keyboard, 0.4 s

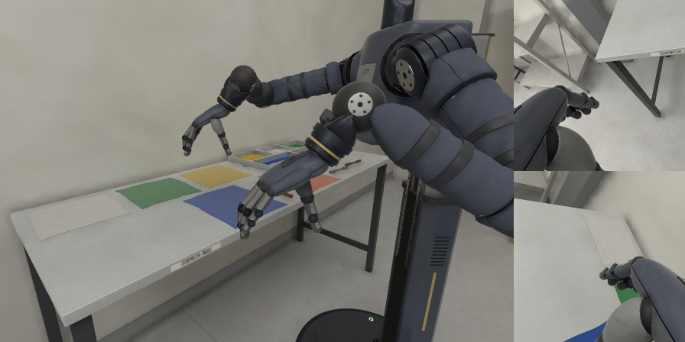R -140 180 792, 0 100 0, -100 0 2, 96, tips 15 -12 123, 21 106 124, 4 106 125, -13 107 122, -28 104 102. L 41 226 432, 0 100 0, 100 0 -2, 96, tips 15 12 123, 21 -106 124, 4 -106 125, -13 -107 122, -28 -104 102. Base. Camera 1211, 0 29 96, 100 0 0

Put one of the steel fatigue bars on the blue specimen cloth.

R> d1 w1 B 7 -1 -13.0
